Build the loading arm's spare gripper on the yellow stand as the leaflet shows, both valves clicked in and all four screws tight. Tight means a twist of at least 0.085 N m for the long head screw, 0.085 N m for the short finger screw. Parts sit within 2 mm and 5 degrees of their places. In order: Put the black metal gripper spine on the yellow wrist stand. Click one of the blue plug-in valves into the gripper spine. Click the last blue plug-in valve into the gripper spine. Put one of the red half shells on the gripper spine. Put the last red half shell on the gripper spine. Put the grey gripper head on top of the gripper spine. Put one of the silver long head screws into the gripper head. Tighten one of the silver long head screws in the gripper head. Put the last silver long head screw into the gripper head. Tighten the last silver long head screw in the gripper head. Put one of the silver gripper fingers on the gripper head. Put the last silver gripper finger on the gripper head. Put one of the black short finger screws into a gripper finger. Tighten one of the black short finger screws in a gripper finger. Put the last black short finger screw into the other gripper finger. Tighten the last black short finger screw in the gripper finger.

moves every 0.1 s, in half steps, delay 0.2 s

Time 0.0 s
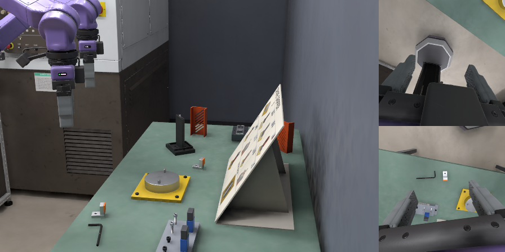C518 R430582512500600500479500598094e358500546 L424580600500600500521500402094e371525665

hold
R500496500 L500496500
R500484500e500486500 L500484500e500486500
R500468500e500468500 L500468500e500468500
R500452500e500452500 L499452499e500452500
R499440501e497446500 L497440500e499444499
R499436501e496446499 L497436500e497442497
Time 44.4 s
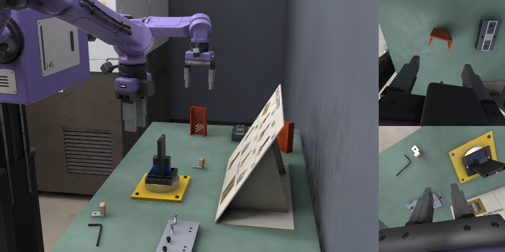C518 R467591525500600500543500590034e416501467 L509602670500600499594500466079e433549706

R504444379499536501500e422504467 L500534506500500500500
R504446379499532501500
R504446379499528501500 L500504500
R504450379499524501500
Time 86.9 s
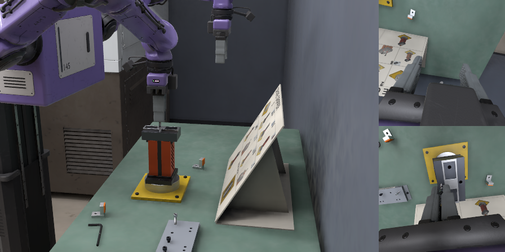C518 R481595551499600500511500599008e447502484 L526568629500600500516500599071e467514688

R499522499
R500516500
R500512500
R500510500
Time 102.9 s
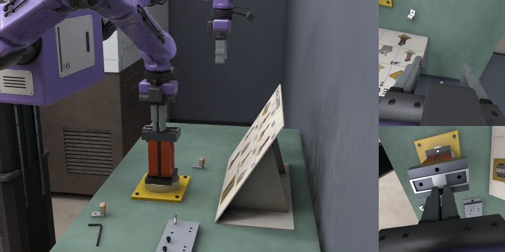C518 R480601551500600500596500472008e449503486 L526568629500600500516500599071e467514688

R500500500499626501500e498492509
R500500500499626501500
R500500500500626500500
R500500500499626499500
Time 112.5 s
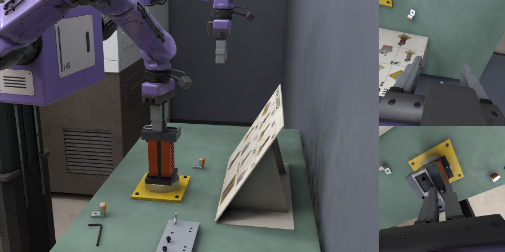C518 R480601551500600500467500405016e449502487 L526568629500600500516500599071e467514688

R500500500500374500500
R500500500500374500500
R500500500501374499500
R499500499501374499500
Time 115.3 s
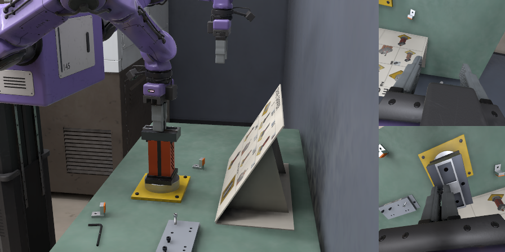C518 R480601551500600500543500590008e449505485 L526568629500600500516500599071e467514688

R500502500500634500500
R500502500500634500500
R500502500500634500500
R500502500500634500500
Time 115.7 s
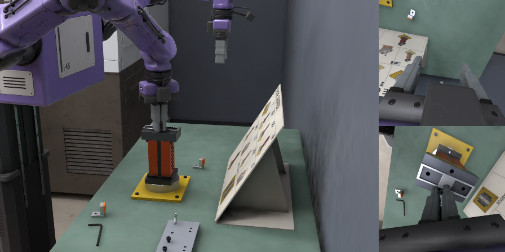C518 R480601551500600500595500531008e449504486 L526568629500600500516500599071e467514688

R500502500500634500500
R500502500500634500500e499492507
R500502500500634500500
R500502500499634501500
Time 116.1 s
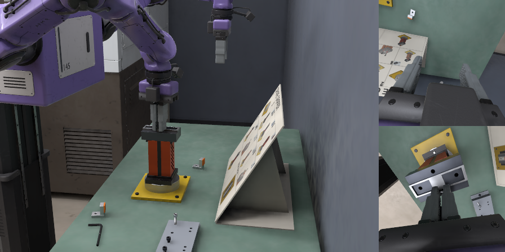C518 R480601551500600500589500453008e449504486 L526568629500600500516500599071e467514688

R500502500499634501500
R500502500499634501500
R500502500500634500500
R500502500500632500500e499492507
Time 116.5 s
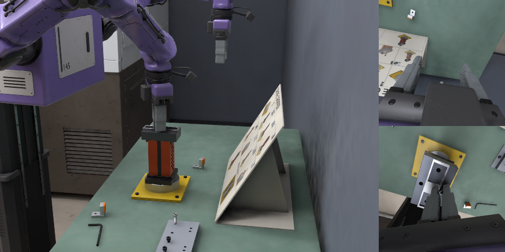C518 R480601551500600500527501404008e449503487 L526568629500600500516500599071e467514688

R500502500500632500500
R500502500499632501500
R500502500499634501500
R501502499499634501500
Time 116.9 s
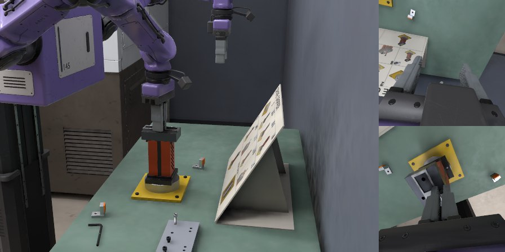C518 R480601551500600501450501414008e448502487 L526568629500600500516500599071e467514688

R501502499500634500500e498490511
R501502499500626500500
R501502499500588500500
R500502500500546500508
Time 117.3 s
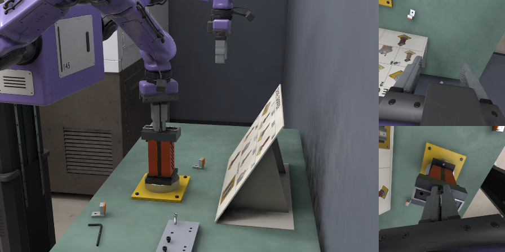C518 R480601551500600500403500477008e448500488 L526568629500600500516500599071e467514688

hold
hold
hold
hold
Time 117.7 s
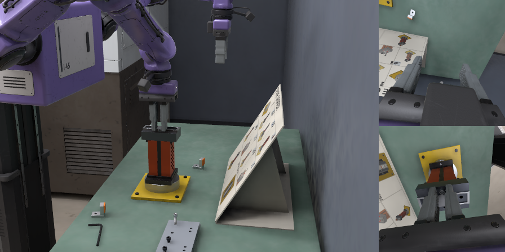C518 R480601551500600500401500516016e448499489 L526568629500600500516500599071e467514688

hold
R500502500500454500500
R500502500500408500500
R500502500500374500500
R500502500500366500500
R500502500500366500500
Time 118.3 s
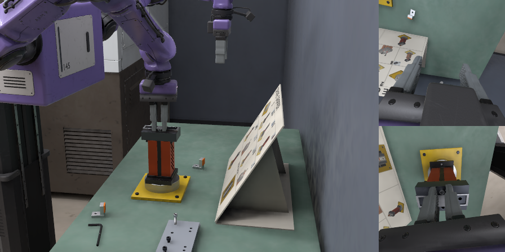C518 R480601551500600500400500494016e448500489 L526568629500600500516500599071e467514688

R500502500500372500500e503504500
R499502501500410500500
R499502501500446500497
R497500503500446500500
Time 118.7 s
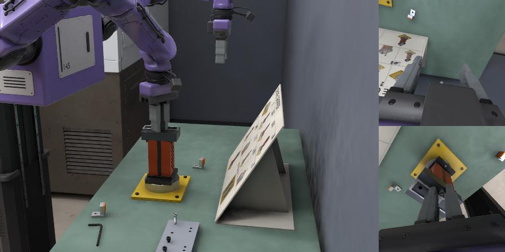C518 R481601551500600500435500424016e448502487 L526568629500600500516500599071e467514688

R496498502500420500500
R494498500500396500500
R494496497500386500500
R496496496500384500500
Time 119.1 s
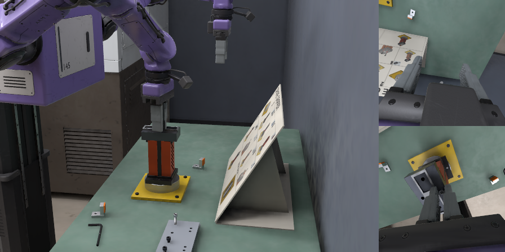C518 R480601551500600500470500405013e449502487 L526568629500600500516500599071e467514688

R497496494500384500500
R498498493500384500500
R500500492500384500500
R501500493500382500500e497500494
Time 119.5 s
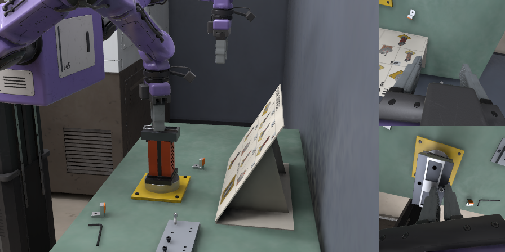C518 R479600551500600500538500407013e448502486 L526568629500600500516500599071e467514688

R502500491500382500500
R505500491500382500500
R507500493500390500500
R507500495500422500500
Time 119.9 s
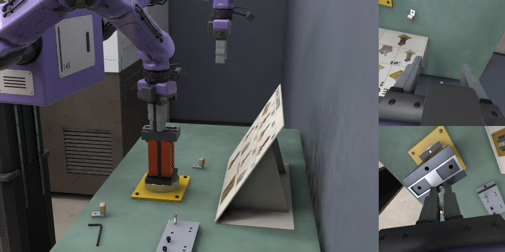C518 R480600549500600500589500455013e448503484 L526568629500600500516500599071e467514688

R504502498
R500506500
R500510500
hold
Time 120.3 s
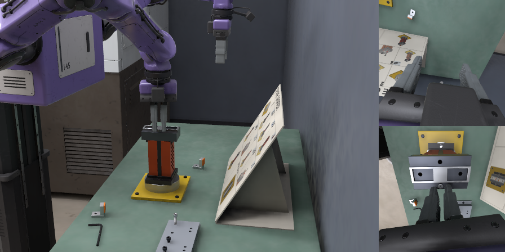C518 R481601548500600500600500504013e448504483 L526568629500600500516500599071e467514688

R500504500500500500487
hold
hold
hold
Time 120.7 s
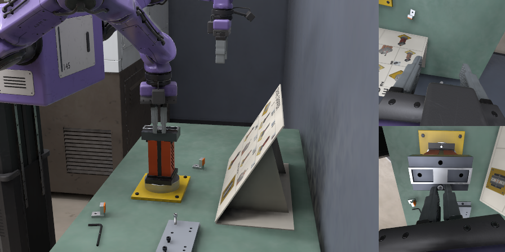C518 R481602548500600500600500505009e448504484 L526568629500600500516500599071e467514688

R500500500500504500500
R497500500500518500500
R497500500500534500500
R494500500500546500500
R494500500500550500500
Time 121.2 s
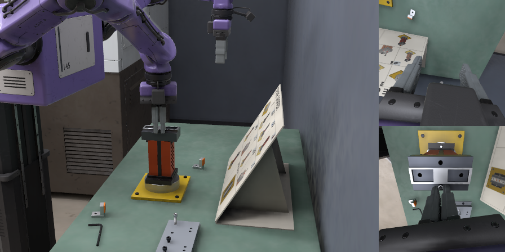C518 R480602548500600500600500502008e448504484 L526568629500600500516500599071e467514688

R494500500500552500500e497494503
R496500502501548501500
R496500502500534500500
R499500501500518500510
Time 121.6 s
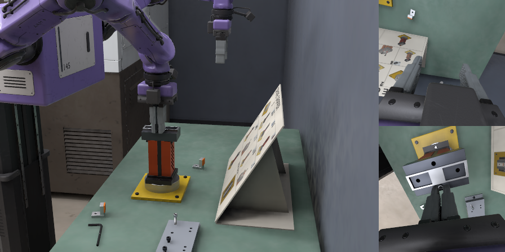C518 R480602549500600500596500473008e448504484 L526568629500600500516500599071e467514688

R500500500500506500505
hold
hold
hold
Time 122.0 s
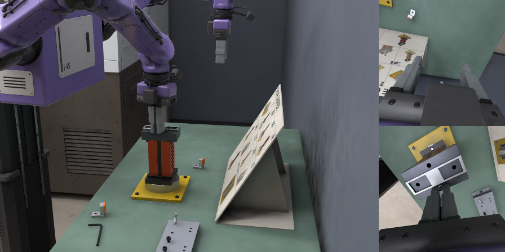C518 R479602549500600500591500459008e448503484 L526568629500600500516500599071e467514688

hold
hold
hold
R500500500500474500500
R504500498500446500500
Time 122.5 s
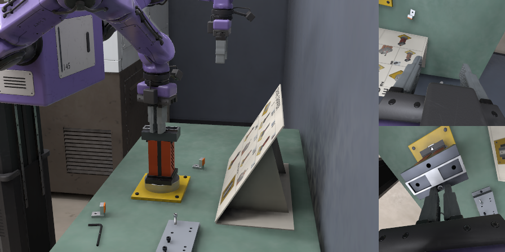C518 R479602549500600500591500459013e448504484 L526568629500600500516500599071e467514688

R507500498500428500500
R507500498500428500500
R503500500500448500500
R500500500500474500487
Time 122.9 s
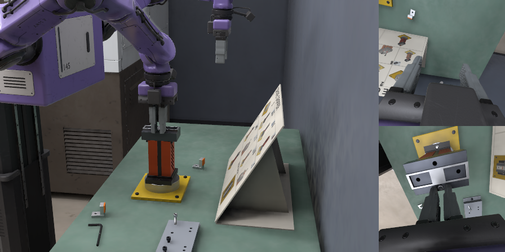C518 R480602548500600500599500488013e448504484 L526568629500600500516500599071e467514688

R500500500500492500500
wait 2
R499500499500504500500
R497500500500518500500
R496500499500534500500
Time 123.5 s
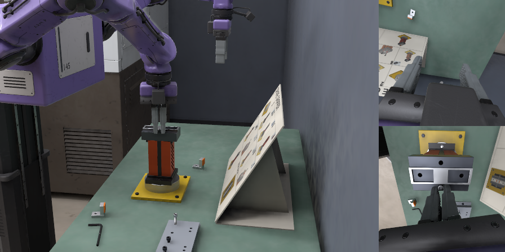C518 R481602548500600500600500505009e448504484 L526568629500600500516500599071e467514688

R494500500500546500500
R494500500500550500500e497494503
R494500500500552500500
R494500500500550500500
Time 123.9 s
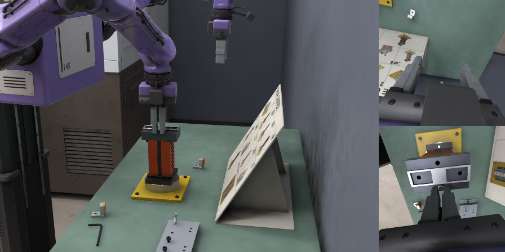C518 R480602548500600500599500489009e448504483 L526568629500600500516500599071e467514688

R496500502500534500500
R497500500500518500510
R500500500500504500504
hold
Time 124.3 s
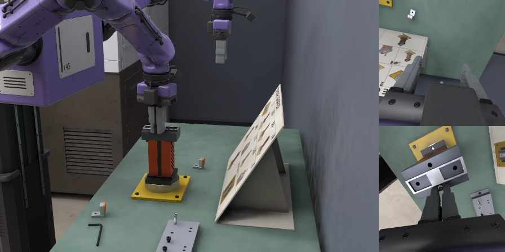C518 R479602549500600500592500461009e448504484 L526568629500600500516500599071e467514688

hold
hold
hold
hold
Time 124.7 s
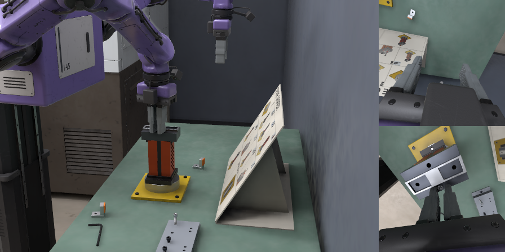C518 R479602549500600500591500459013e448504484 L526568629500600500516500599071e467514688

R501500499500474500500
R504498498500448500500
R506498500500428500500
R506500500500428500500
